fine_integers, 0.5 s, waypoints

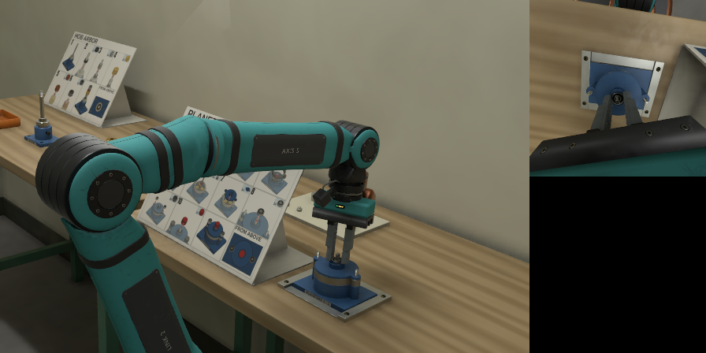R 202 -269 83, -8 6 -99, 61 79 0, 21. Base. Camera -1027 165 696, 92 -21 -33, -20 -98 5
20232,-26928,8349,-9795,-28837,-485,2071,0,0,0

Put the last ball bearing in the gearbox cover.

20294,-26979,8346,-9787,-28824,-466,3571,3,-17,5
